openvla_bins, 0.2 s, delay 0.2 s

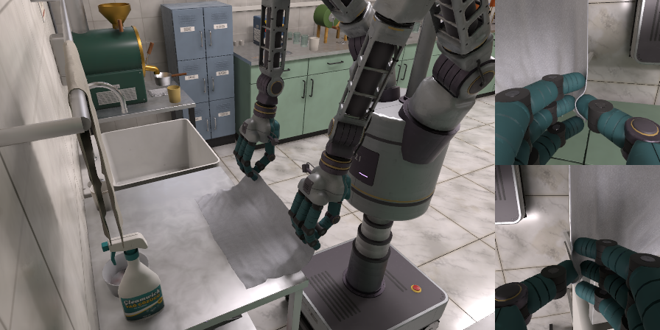R 21 20 1411, -17 88 44, -89 5 -46, 0, tips 0 -12 230, 37 7 233, 0 15 235, -37 9 233. L 195 214 1087, -19 88 44, 89 -4 46, 0, tips 0 12 233, 37 -2 233, 0 -14 236, -37 -2 233. Camera 1695, 0 -86 -52

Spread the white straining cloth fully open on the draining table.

123 125 124 130 130 125 0 128 128 128 128 128 128 128 128 128 128 128 128 124 126 126 131 131 124 0 128 128 128 128 128 128 128 128 128 128 128 128
